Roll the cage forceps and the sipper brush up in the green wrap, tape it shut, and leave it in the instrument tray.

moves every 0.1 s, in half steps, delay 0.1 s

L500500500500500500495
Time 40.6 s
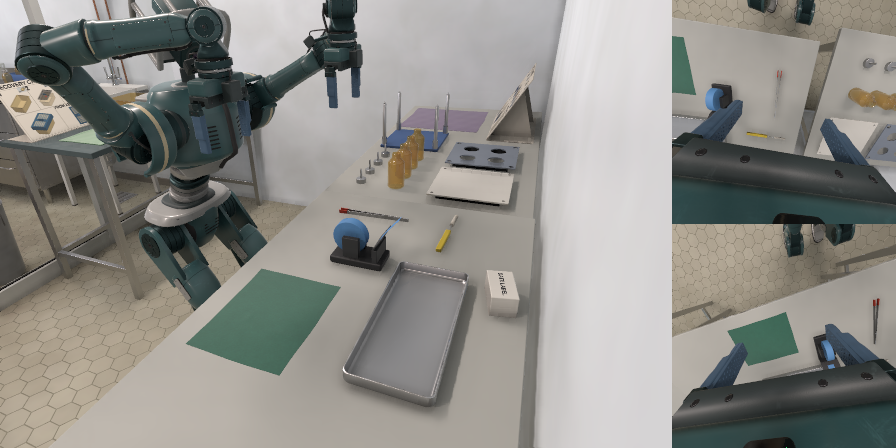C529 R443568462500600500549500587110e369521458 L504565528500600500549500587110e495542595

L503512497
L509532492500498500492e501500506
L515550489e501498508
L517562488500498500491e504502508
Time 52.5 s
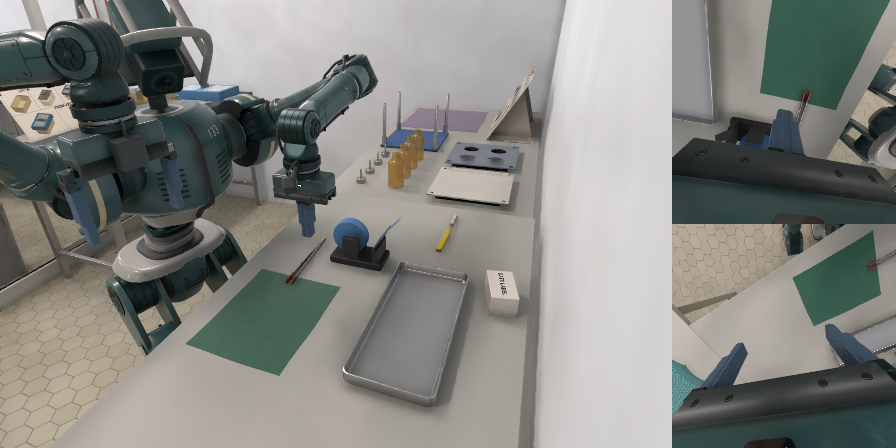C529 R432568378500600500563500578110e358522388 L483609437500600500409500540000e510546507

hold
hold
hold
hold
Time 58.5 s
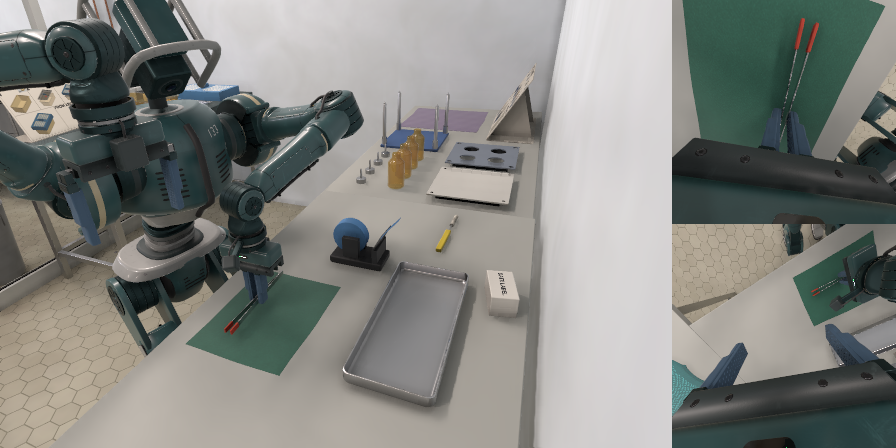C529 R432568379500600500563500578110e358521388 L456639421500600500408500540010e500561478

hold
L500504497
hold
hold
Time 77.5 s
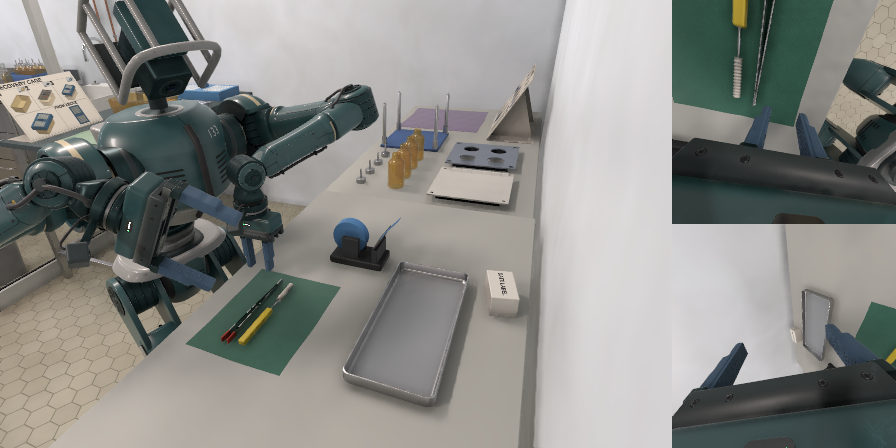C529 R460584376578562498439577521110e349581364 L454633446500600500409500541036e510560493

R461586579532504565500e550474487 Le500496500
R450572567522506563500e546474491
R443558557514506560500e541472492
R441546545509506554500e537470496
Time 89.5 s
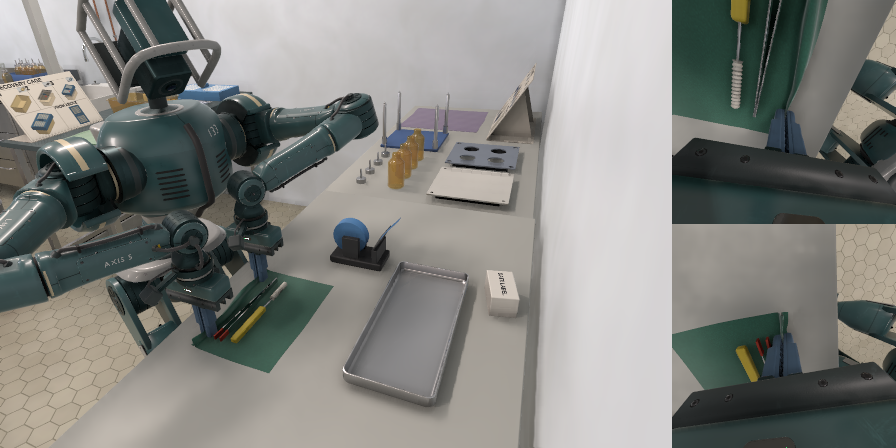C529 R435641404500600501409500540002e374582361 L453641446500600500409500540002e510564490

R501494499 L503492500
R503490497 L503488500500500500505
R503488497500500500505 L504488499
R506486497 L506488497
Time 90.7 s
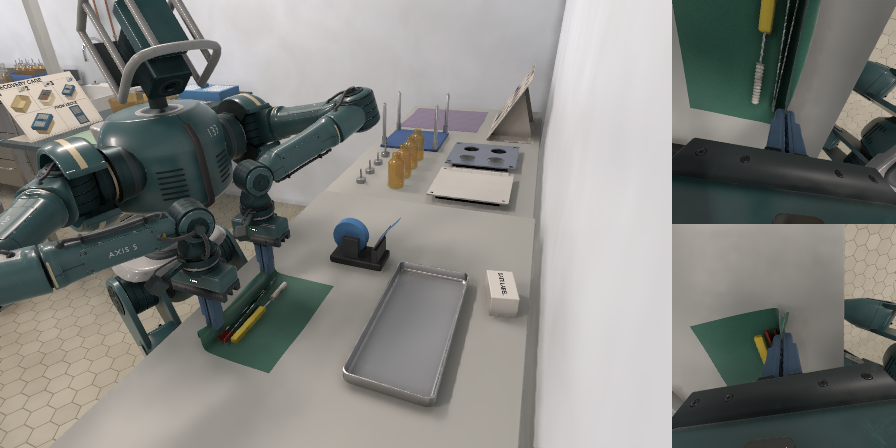C529 R440634402500600501409499540002e378579361 L458635444500600500409500540002e511561494

R517500492 L515500492
R516502494 L516504494
R516504494 L516504494
R513506494 L514504495
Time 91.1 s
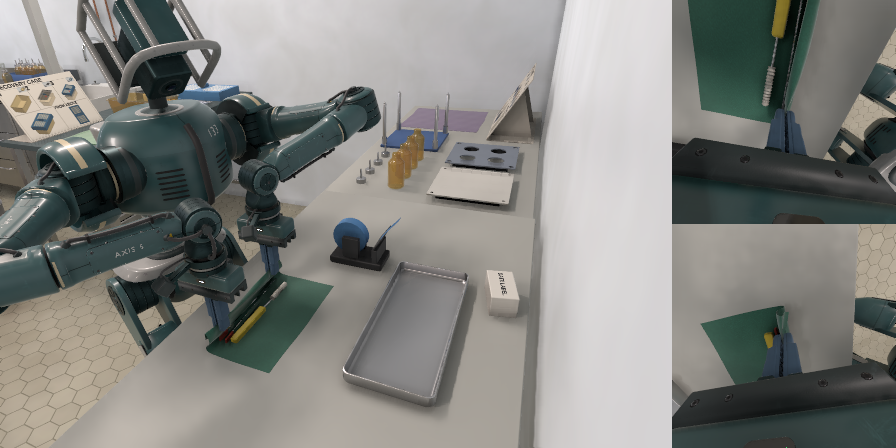C529 R444634400500600500408500540002e380580361 L462635442500600500409500540002e512562496

R509506495 L510506496
R507506496 L507506496
R509506498e508494500 L507504496
hold
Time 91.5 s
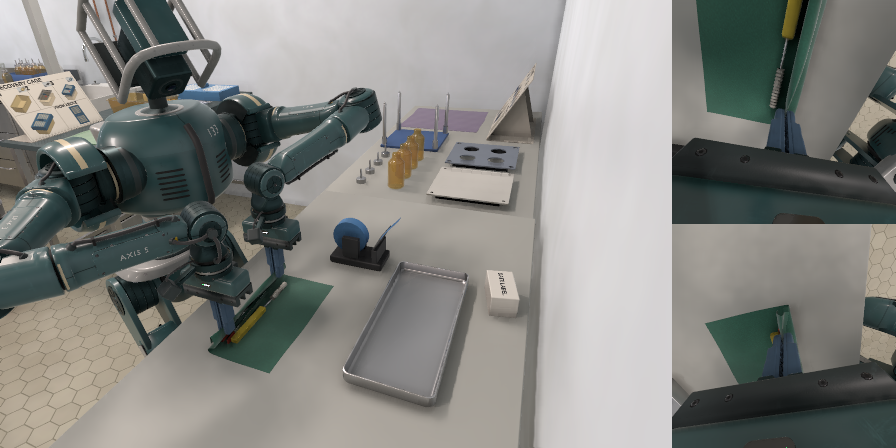C529 R446636399500600500409500540002e381580361 L464636441500600500409500540002e513563496

hold
hold
hold
R504504499 L504506499
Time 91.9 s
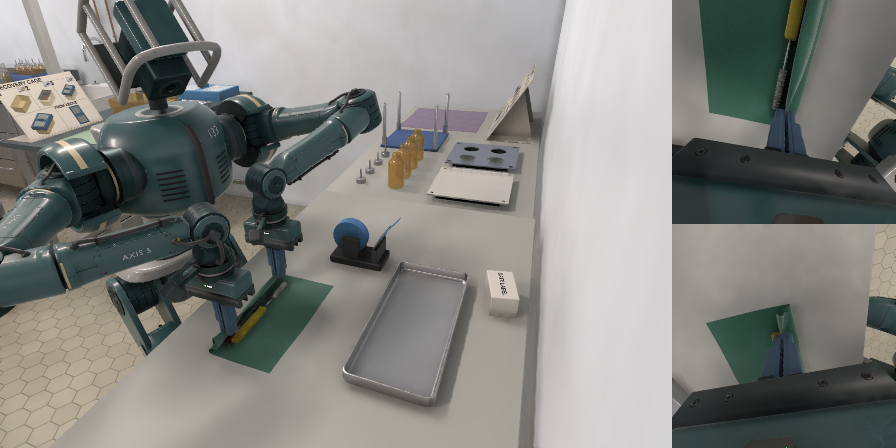C529 R446636399500600500409500540002e381579362 L464636441500600500409500540002e513563496

R506506497500500500514 L506510497500500500515
R504506499500500500508 L506508497501500501508
R501504499 L504504499
R503504497 L503504500500500500500
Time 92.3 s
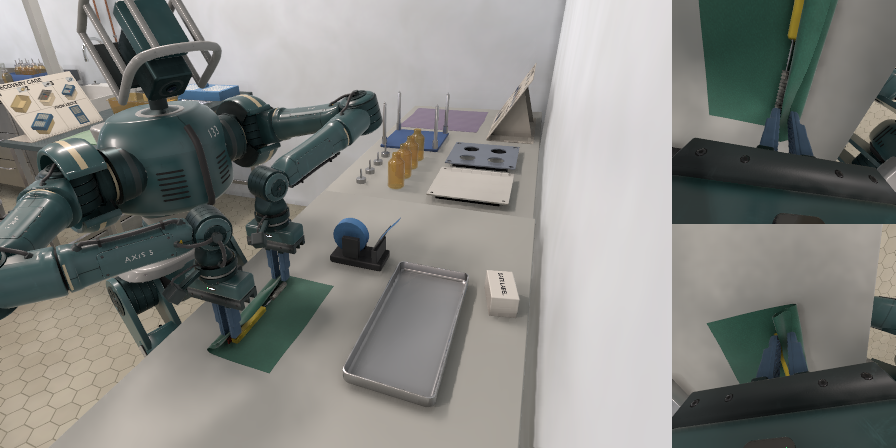C529 R447637399500600500409500540010e382580362 L465637441500600501409499540017e513564496

R504504496500500500497 L504504499499500499495
hold
R506502497500500500506 L506502497500500500500
R507502496 L507502496
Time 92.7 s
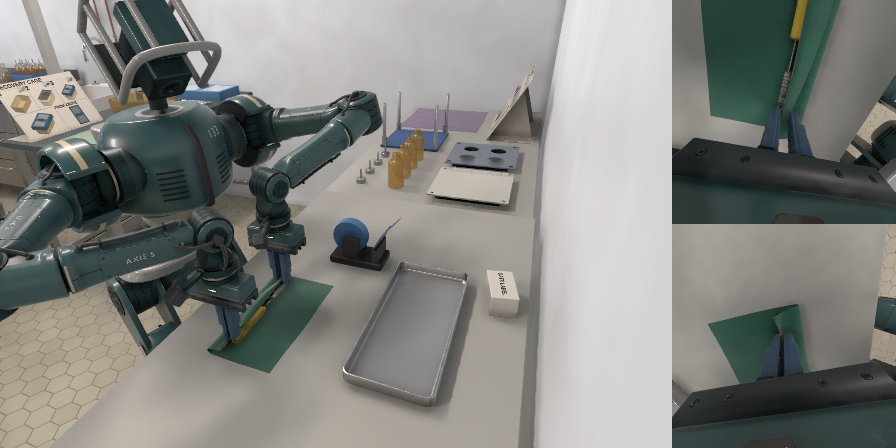C529 R448637398500600500408500540009e383580362 L466638440500600500409500541012e513564497

R512502495 L512500495500500500497e500494503
R513500496500500500497 L513500494500500500507
R513500496 L513500494
R512500495500500500503 L512502495
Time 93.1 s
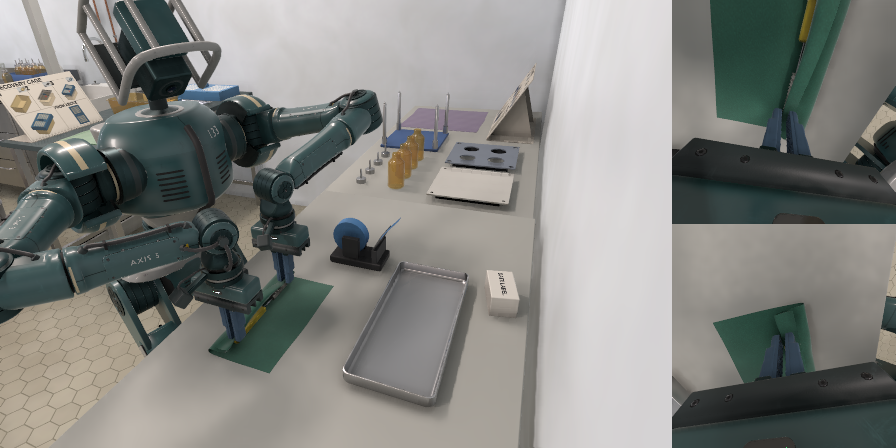C529 R451638397500600500408500540005e384580362 L469638439500600500409500541009e513564497

R513502494 L512500495
R513500494 L512500495
R513500494 L513500494
R512500495 L514502495
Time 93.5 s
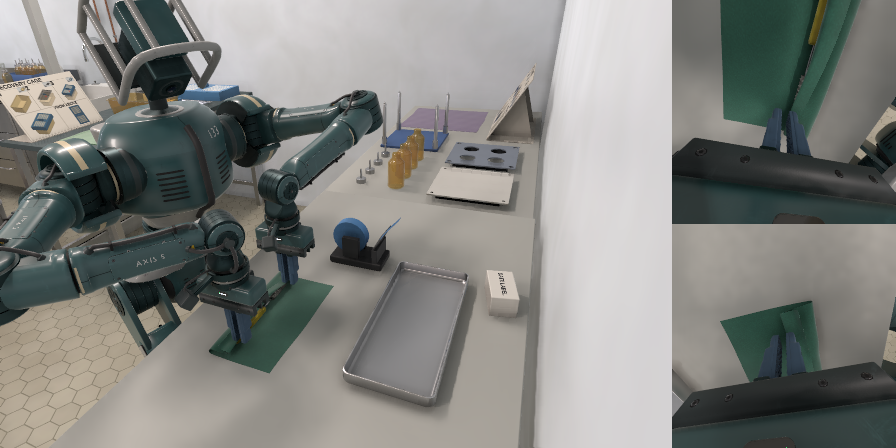C529 R453638396500600500409500540008e386580362 L471638438500600500409500541009e513564498

R513500494 L513502496
R512500495 L512500495
R510500496 L512500495
R507500496 L507500496
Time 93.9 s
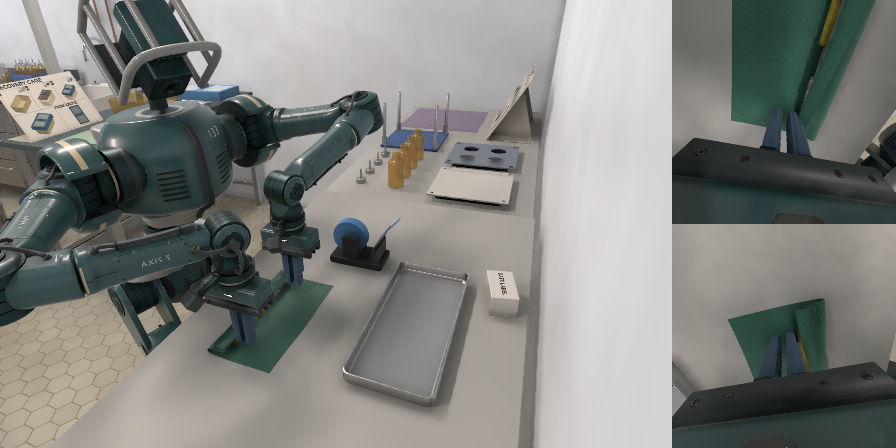C529 R456638395500600500408500540008e388580363 L474638437500600500409500541009e514565498

R504500499
hold
L500500500
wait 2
R495490488500500500509 L494488484500500500508
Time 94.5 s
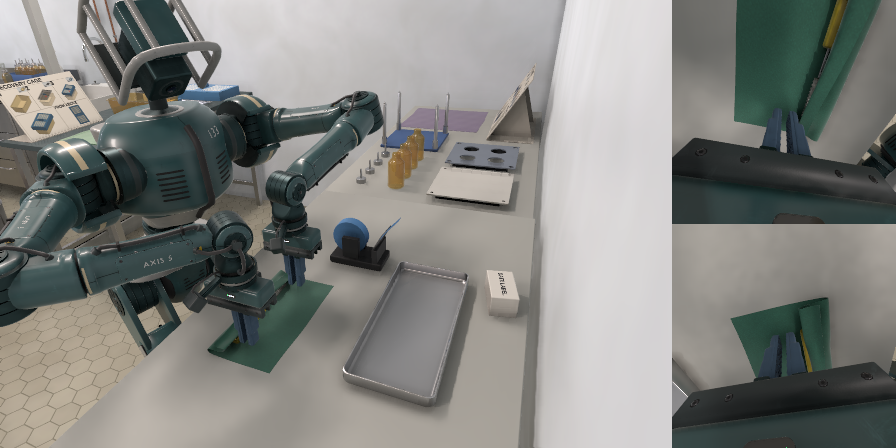C529 R456638395500600500409500540008e388581363 L474638437500600500409500541009e514565498

R490478474500500500517 L487478468500500500516
R487474468 L483472461
R486476472500500500513 L483476467500500500513
R482486486 L480484483
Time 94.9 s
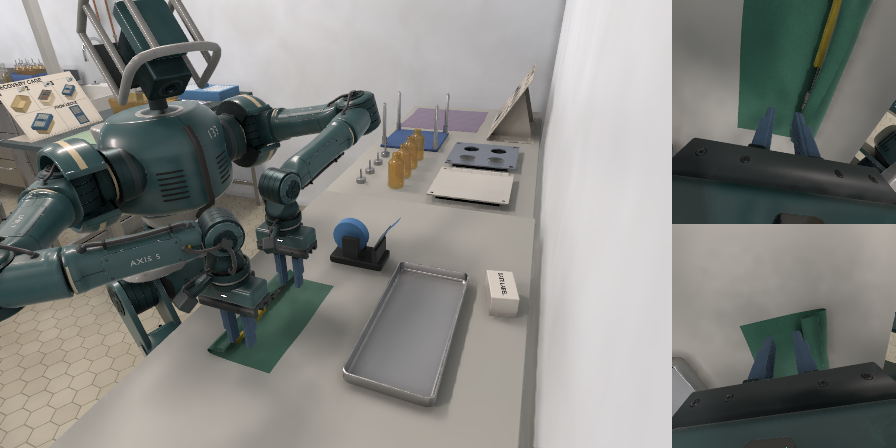C529 R454633390500600500408500540031e384579362 L471633430500600500409500541031e511563493

R479494500500500500507 L479494500500500500506
R476498509 L477500510
R474498510500500500506 L475500512500500500506
R475500512 L474498510
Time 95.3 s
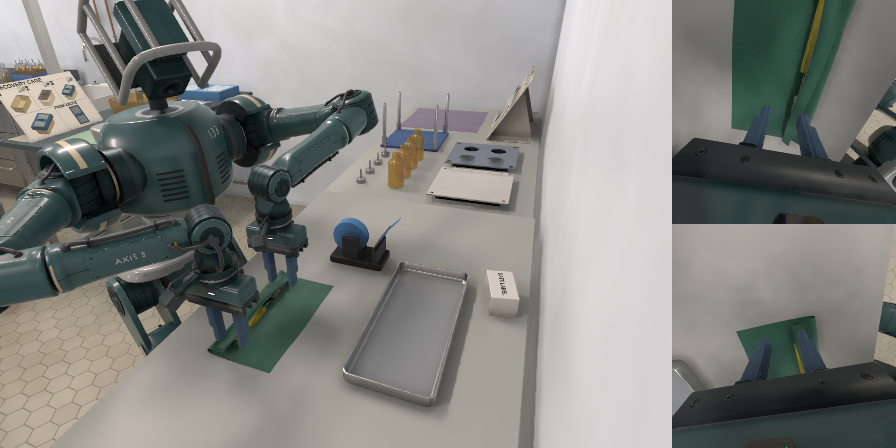C529 R449632390500600500408500540044e380579361 L466633431500600500409500541043e510562491

R480502510 L477500507
R488510508 L487510506
R496520501 L496520504
R501524499 L501524501
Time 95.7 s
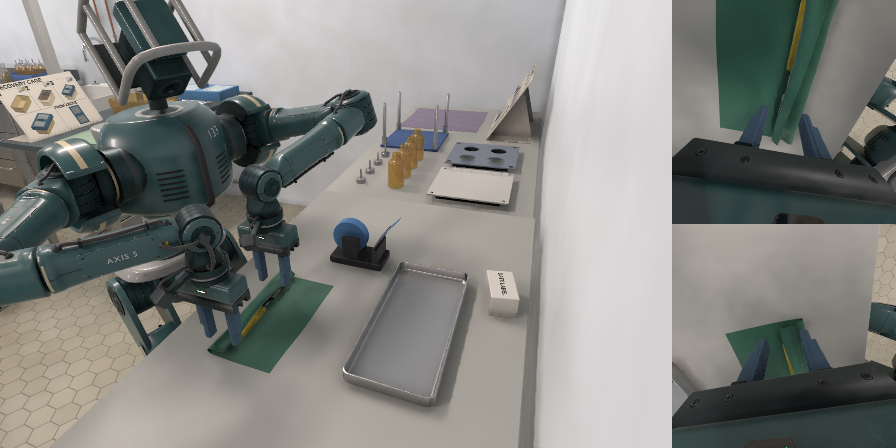C529 R446634392500600500408500540044e378580361 L463634432500600500409500541043e509563490

R503522497 L503524500
R506514497 L506514497
R507506496e510494502 L509504495
R512500495 L513498494
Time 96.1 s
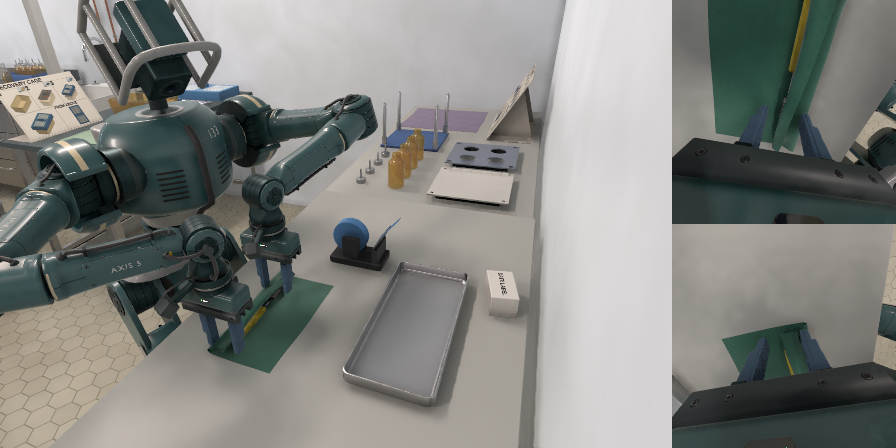C529 R447637391500600500408500540044e378580361 L464637432500600500409500541043e510565490

R512498495 L514498495
R513496496 L514496495
R514488495 L513490494
R517486492 L515486492
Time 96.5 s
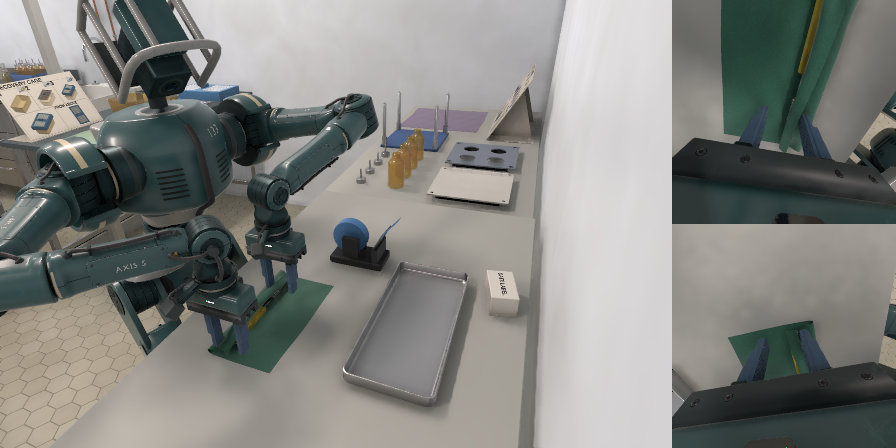C529 R450636390500600500408500540044e380579361 L467636431500600500409500541043e510564491

R519490491 L519488491
R522496488 L523494490
R523502487 L523500490
R520508490 L522508491
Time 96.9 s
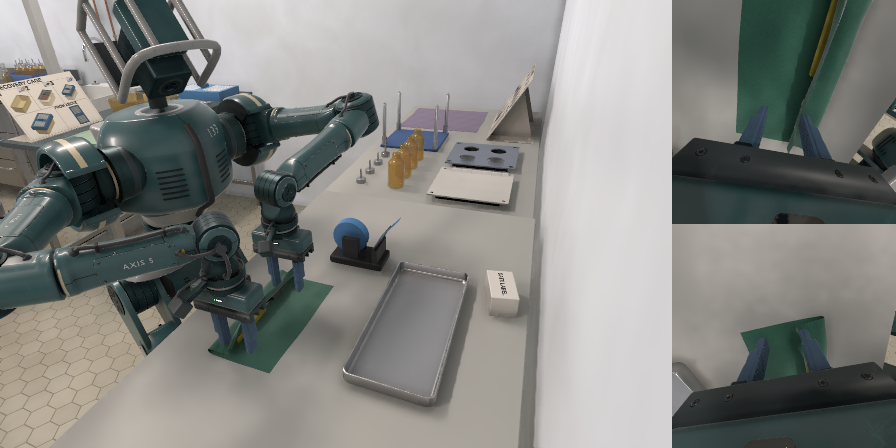C529 R454635388500600500408500540044e384579362 L472635429500600500409500541043e511564492

R517514492 L517516492
R512514495 L512516495
R507512496 L507512496
R504512499 L506510497
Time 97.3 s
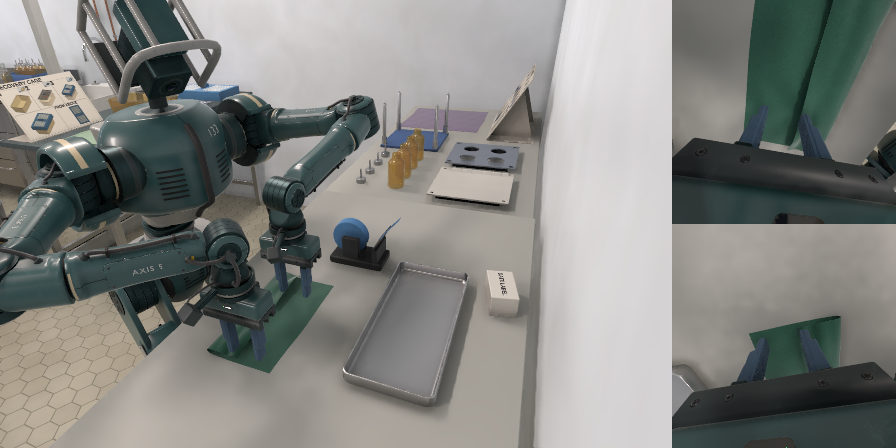C529 R457638387500600500408500540044e386580362 L474638428500600500409500541043e511566491

R504510499 L506512497
R503506500
hold
hold
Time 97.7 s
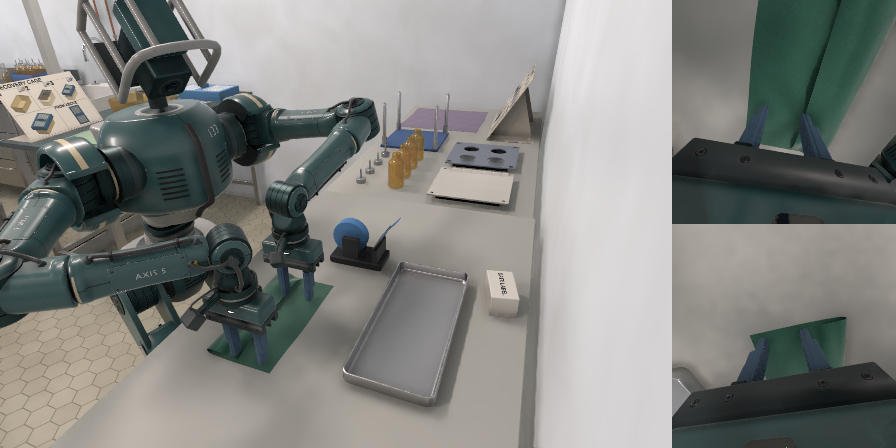C529 R457639387500600500408500540044e386581362 L475639427500600500409500541043e511567491

hold
R500498503 L496500501
R498496507 L494498503
R498494510 L493498504
R498494510 L496498504
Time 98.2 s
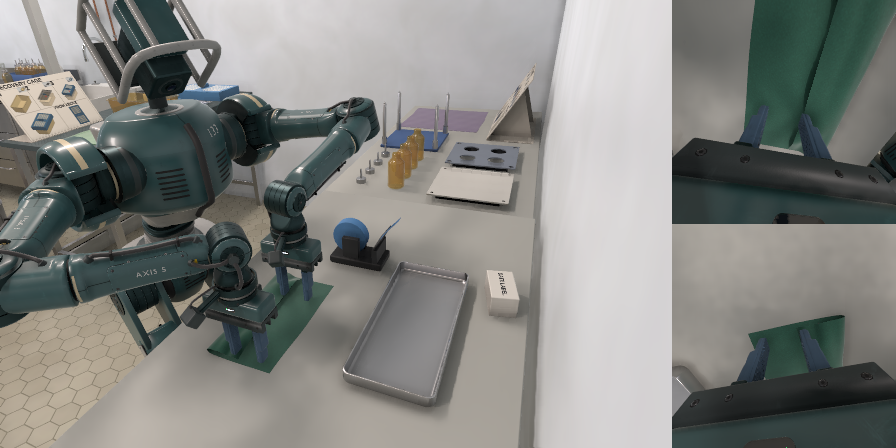C529 R457638388500600500408500540044e386581362 L474639428500600500409500541043e511567491

R498500507 L497502503
R498508504 L497506500
R497512503 L497510500
R499510501 L500510500
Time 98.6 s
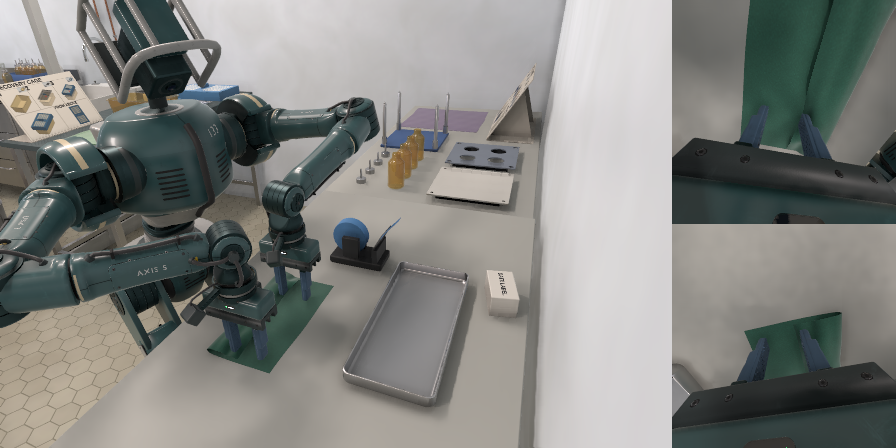C529 R457640389500600500408500540044e387581362 L473640428500600500409500541043e511567491

R497506503 L499506501
L496502501
L496500501
hold
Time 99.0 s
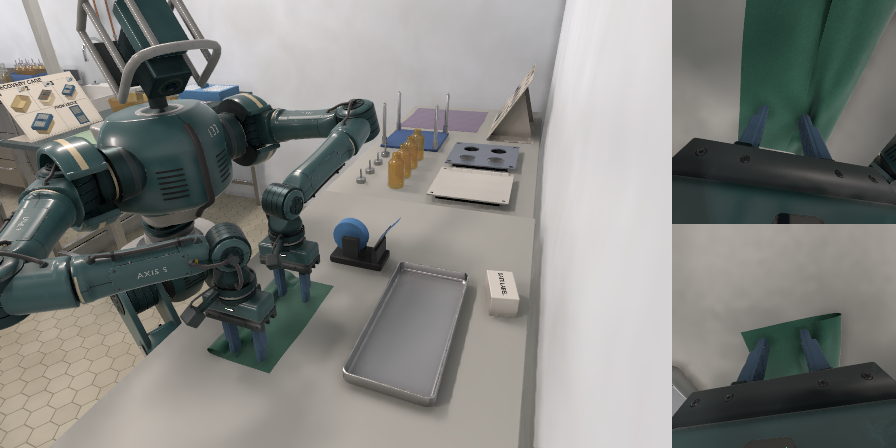C529 R456640389500600500408500540044e386582362 L473641428500600500409500541043e511567491

hold
R501488501 L501488501
R504478502 L504478502
R504472502 L506472503
R504474504 L508474506
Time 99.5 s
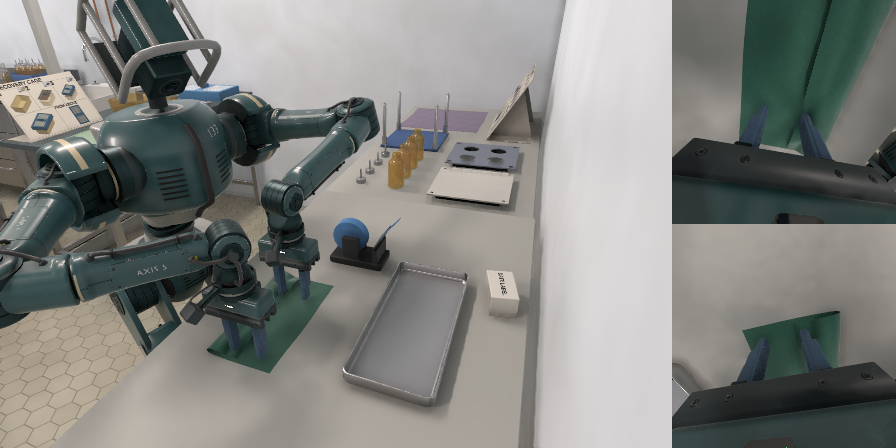C529 R457637390500600500408500540044e387580362 L473638428500600500409500541043e511566492

R509484519 L522480518
R517496536 L535490530e516488542
R523502544e538494509 L545496538
R522502542 L545496538
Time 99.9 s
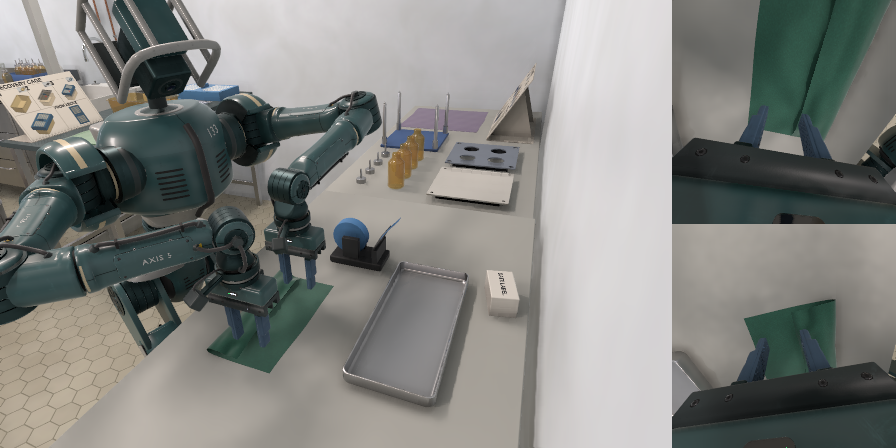C529 R459635395500600500408500540044e392580364 L479635433500600500409500541043e514563499

R521502543 L546496539
R518506543 L542498537
R513508529 L528500525
R505512509 L511500509500500500500
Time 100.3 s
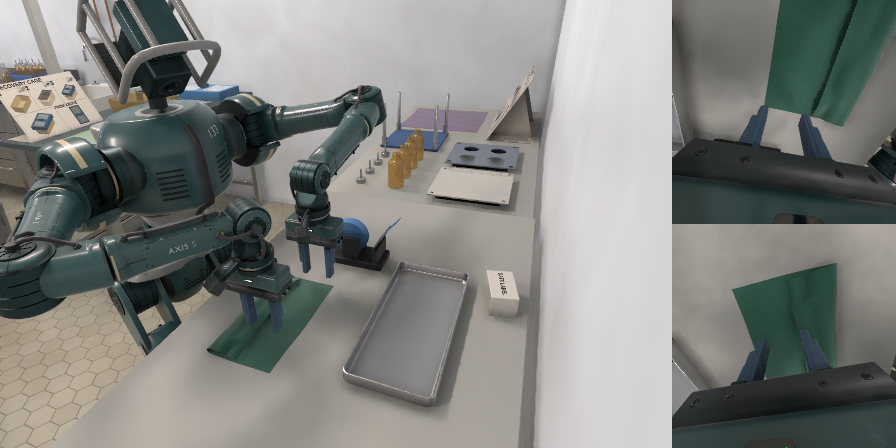C529 R463635403500600500408500540044e399580366 L488634441500600500409500541043e517564509

R500516500 L500500500
R499518499
R500518500
R499518501
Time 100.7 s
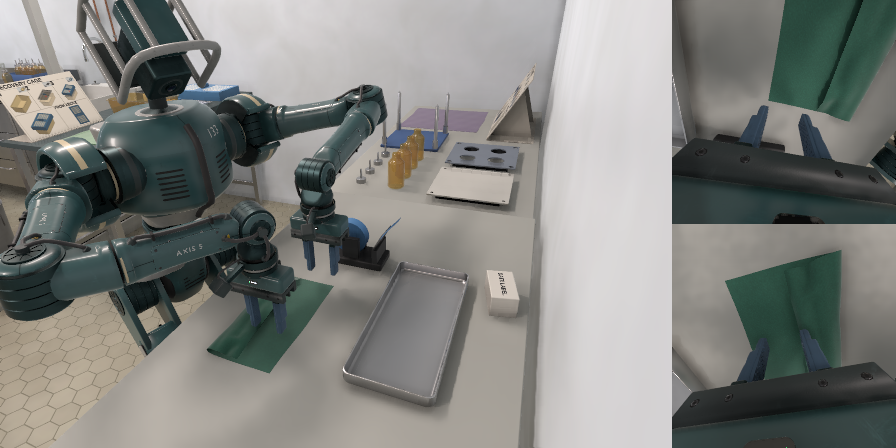C529 R464639404500600500408500540044e399581366 L488634441500600500409500541043e517564509

R497510503
R496502504
hold
hold
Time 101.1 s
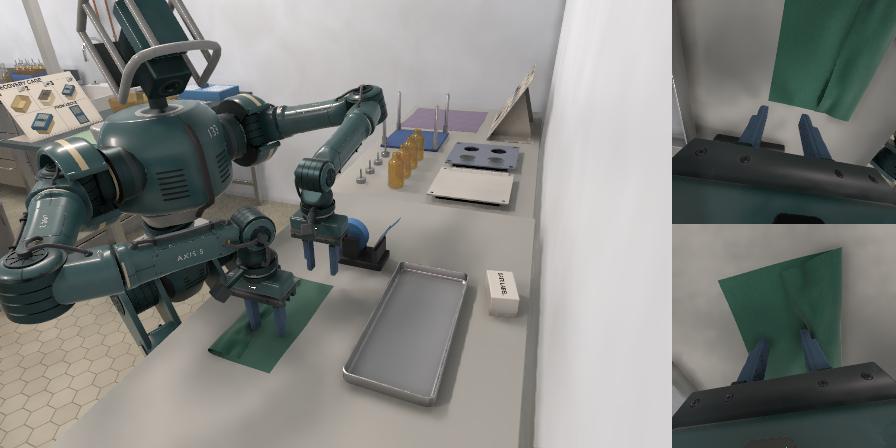C529 R463640404500600500408500540044e398582366 L488634441500600500409500541043e517564509

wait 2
R500492497500500503503 L503500494501500501495
R500484494500500503496 L505502487
R500478494501500501495 L505504485500500503495
R500480492501500501495 L502504485500500503500
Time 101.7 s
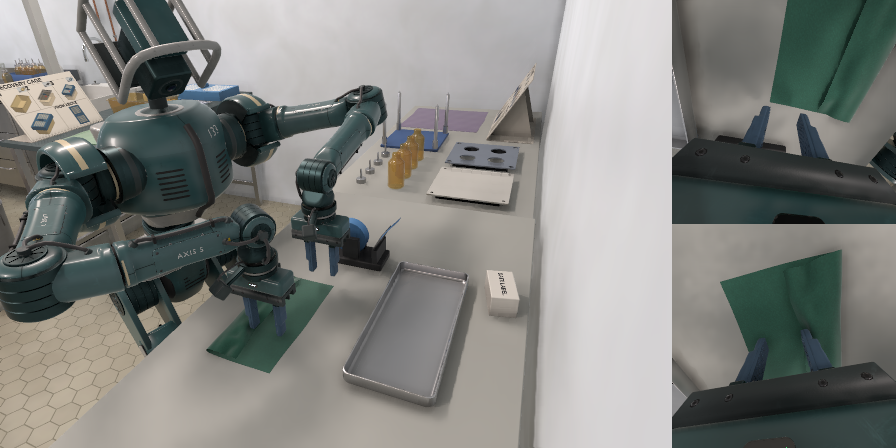C529 R463638403499600500408499540040e398581366 L489634439499600501409499540035e517564508

R507490480 L499506482501500501495
R514500468501500501495 L497510476
R517506463 L494512473500500500495
R518508460500500500495 L491512473
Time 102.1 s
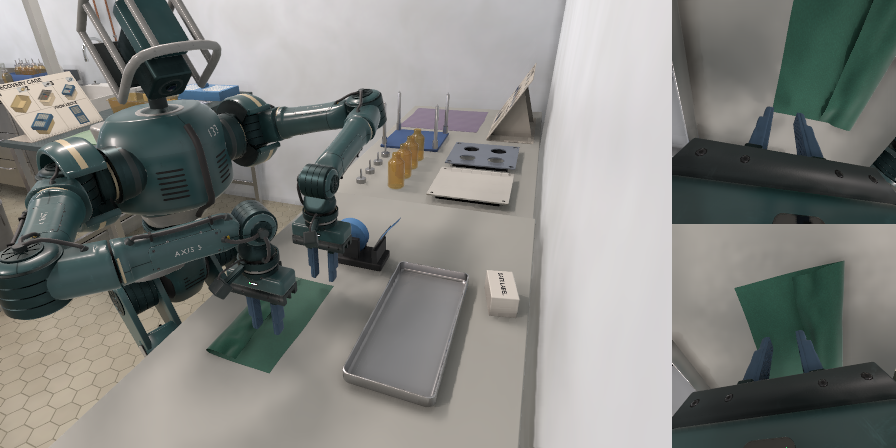C529 R465636399498600502408498540033e398581366 L488636435498600501409498540025e516566503

R518508460 L491510473
R516508464500500500496 L491510473
R511514476 L495516483
R505518490 L497520494
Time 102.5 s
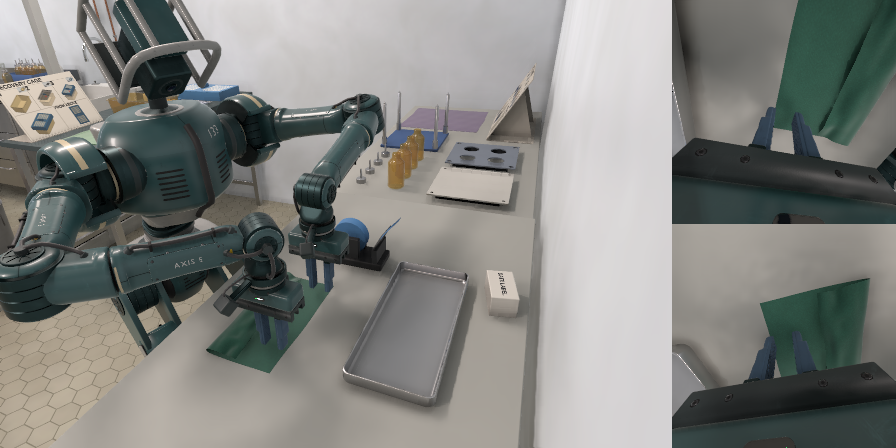C529 R468638391498600502408497540024e399582366 L487638430498600501409498541024e514567498

R501514499 L500518500
R500508500 L501510499
R500506500 L501506499
R500506500e500496500 L500506500
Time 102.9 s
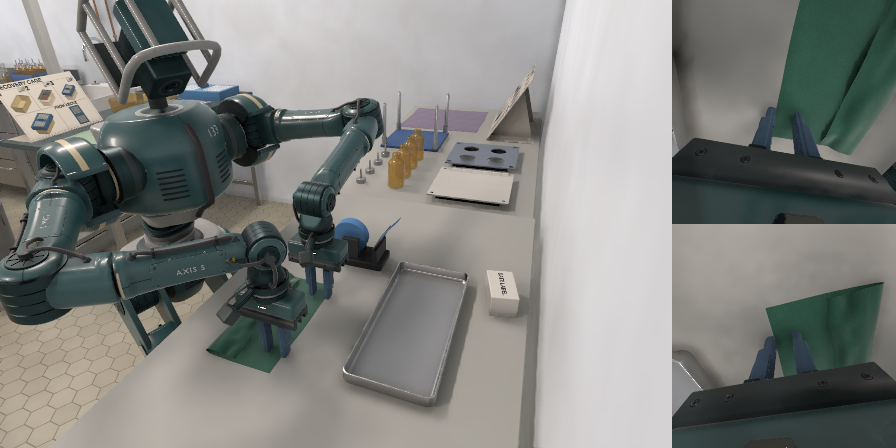C529 R469641391498600502408498540024e399583366 L487641429498600501409498540024e514569498

hold
R500506500
hold
hold
R500504500500500500495 L500504500500500500495
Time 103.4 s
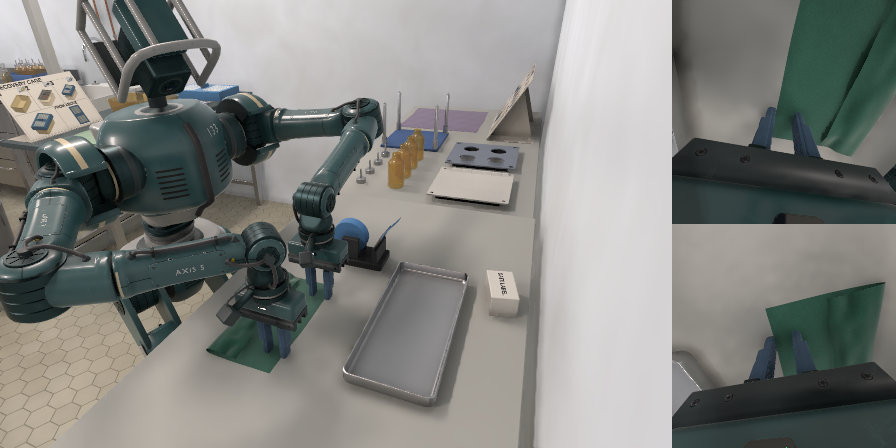C529 R469641391498600501408498540023e399582366 L487641429498600501409498540024e514569497

hold
R500504500499500501495 L500504500501500501495
hold
R499504501501500501495 L499504501501500501495
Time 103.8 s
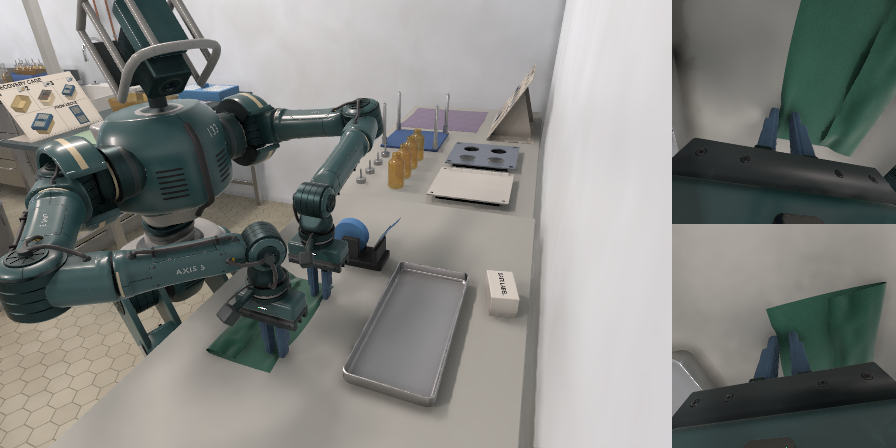C529 R469641391498600500408498540015e399582366 L487641429498600501409498540016e514569497

L499504501500500500500
R499504499501502501497 L499504501500500500497
hold
R499504499500500500497 L501504501500500500497
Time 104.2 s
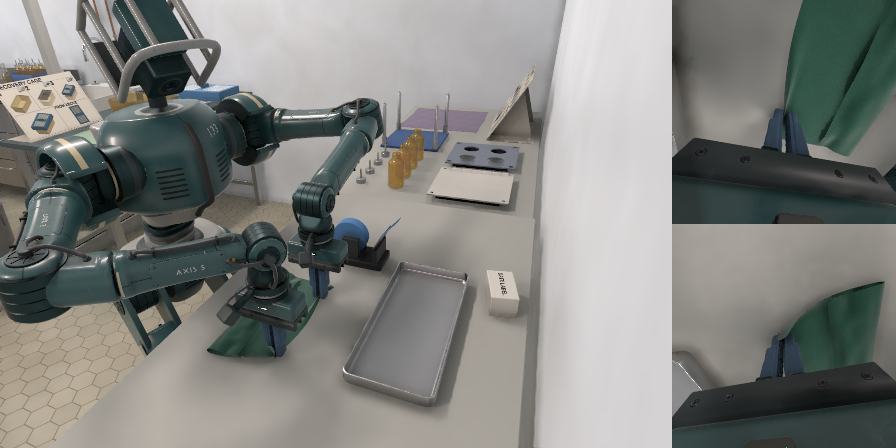C529 R469641391498600501409498541005e399582366 L487641429498600501409498541006e514569497

hold
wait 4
R499498501 L499498501
R496492501499500499500 L496492501
R499488501 L496488501499500499500
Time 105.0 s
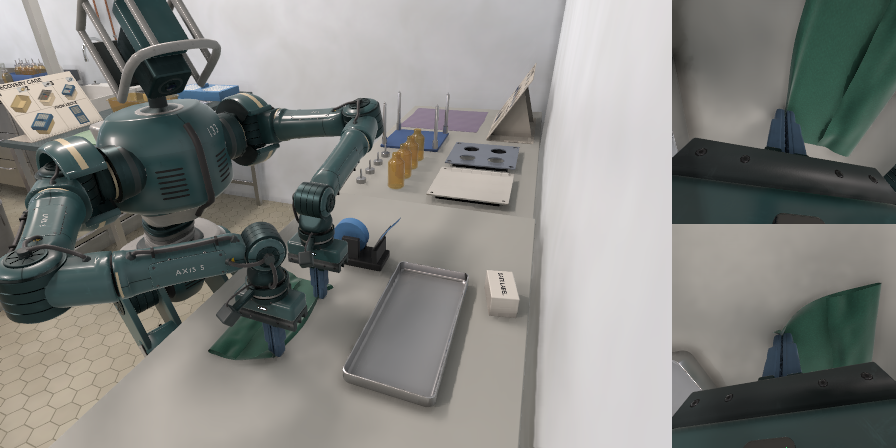C529 R469641391498600501409498540001e398582366 L486641429498600501409498541002e514568498

R497484503 L494486503499500496500
R496484504499500499500 L493484504
R490484504 L488484505
R486484505 L487484506
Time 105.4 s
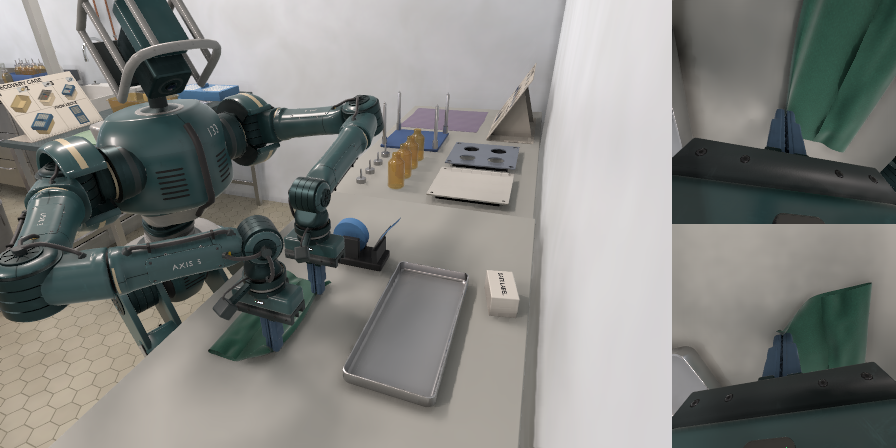C529 R467637391500600500409500540001e397580365 L485638430500600500409500541002e514566498

R484484506 L485484508
R483486508 L483486508
R483490508 L481490509
R481492509 L481494509
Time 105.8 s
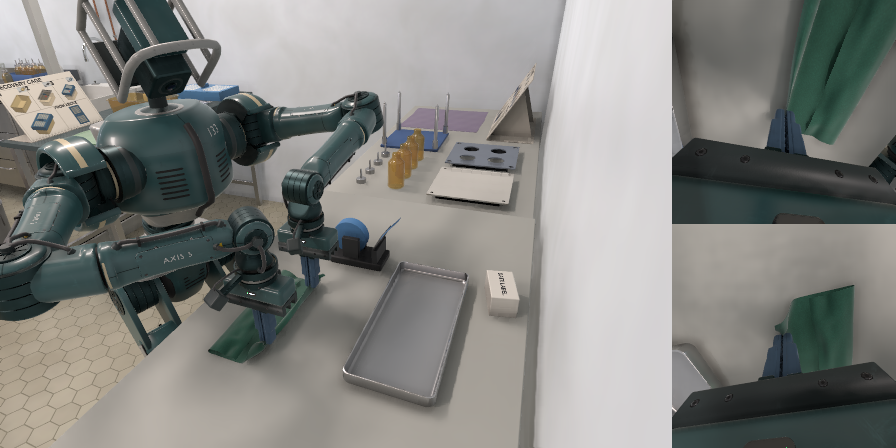C529 R464635393500600500409500540001e394579364 L482635431500600500409500540002e514564498

R480492508 L480494510
R477496510 L477496510
R475498512 L474498510
R473502511 L473500511
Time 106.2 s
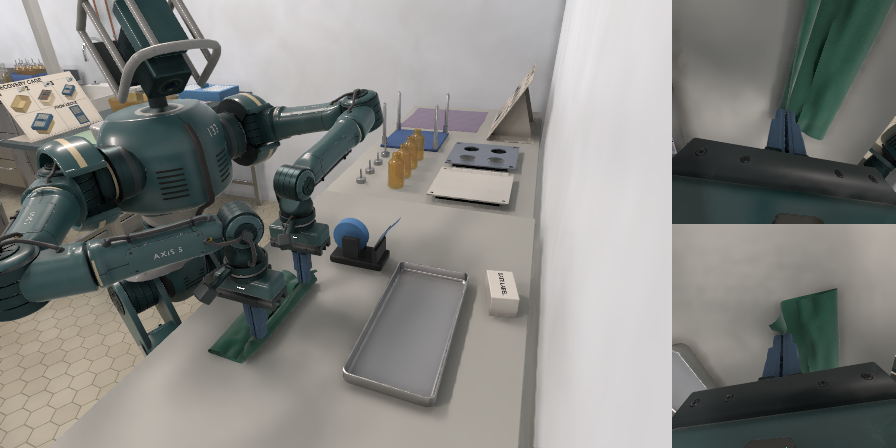C529 R460633395500600500409500541001e391579363 L477634434500600500409500540002e514564498

R473502511 L473500511
R473504511499500496500 L473502511497500497500e493488493
R473504511496500493500e469496493 L473504511496500493500
R470504511496500490500e468496494 L471506513496500490500
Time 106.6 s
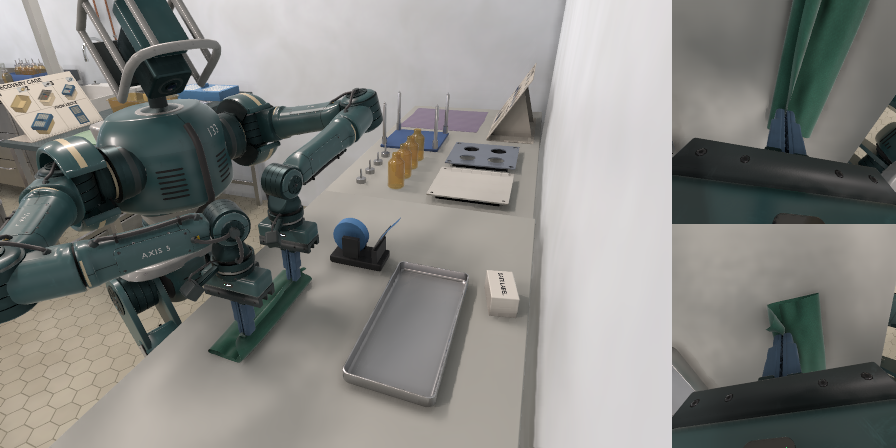C529 R453634397503600499409503541001e386579362 L471634436503600499409503541002e512562497

R471504513496500490500e468498494 L474506513496500490500
R474506510496500490500 L478504512496500490500
R478504509495500491500 L480502510495500491500
R481502509495500491500 L481504509495500491500
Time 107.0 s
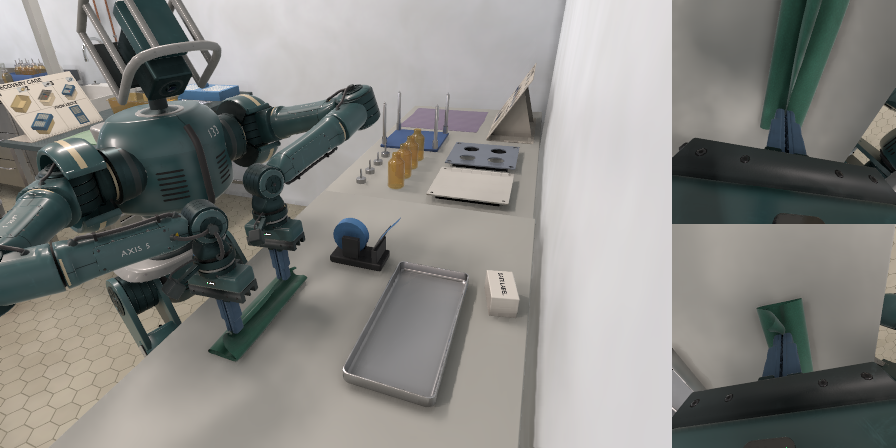C529 R449635399510599496409510540001e379579361 L466635438509600496409510540002e511560494

R483502508498500491500 L483506508496500490500
R488502505497500494500 L488502505
hold
R500500500500500500500 L500500500
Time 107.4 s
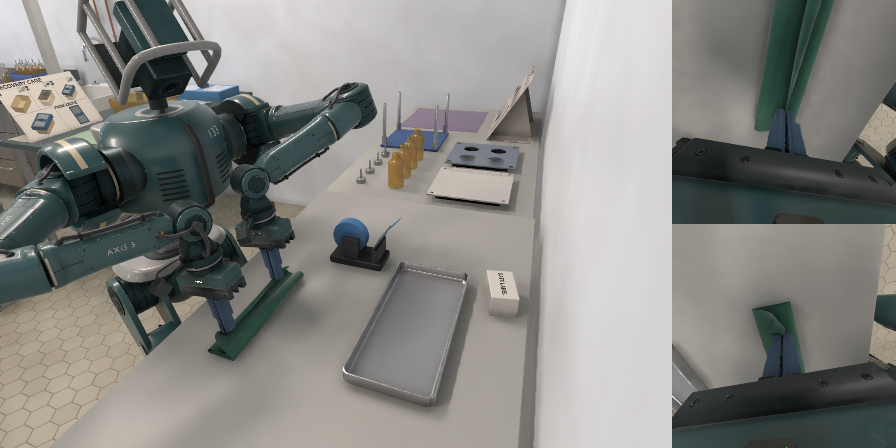C529 R445635401515599493410516540001e376579361 L463636440514599494410516540002e509559491

hold
hold
hold
hold
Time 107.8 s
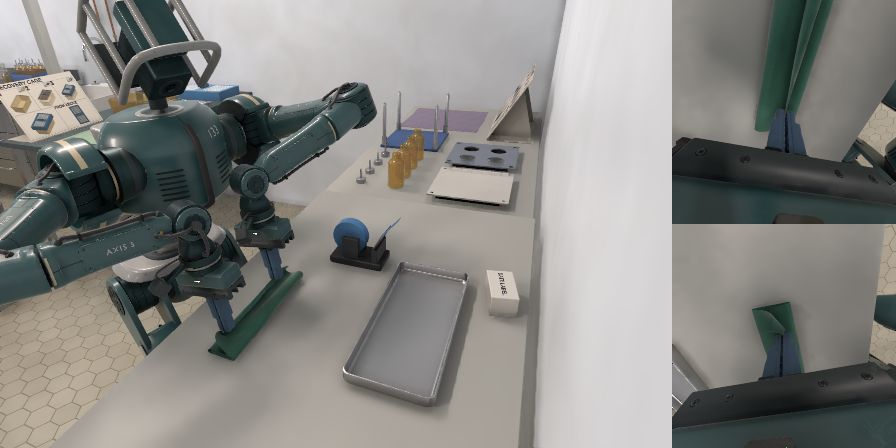C529 R446635400515599494410516540001e376579361 L463636440514599494410515540002e509559491

R494502503497500497500 L494502503497500494500
R487504506496500493500 L487502506495500491500
R483504508496500490500 L483502508496500490500
R483502508496500490500 L484502506496500490500
